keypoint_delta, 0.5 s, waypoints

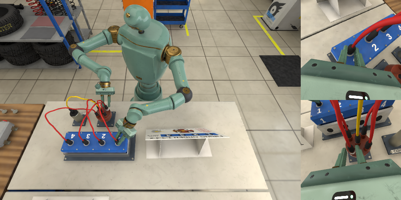R -289 810 473, -1 69 -72, -100 -2 0, 27. L -176 790 229, -51 69 -51, -71 0 71, 20. Base. Camera 957, 0 84 54, 100 -1 0

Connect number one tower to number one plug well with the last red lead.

R499501498501500500501500500 L498499498517503489489503518 B500500500
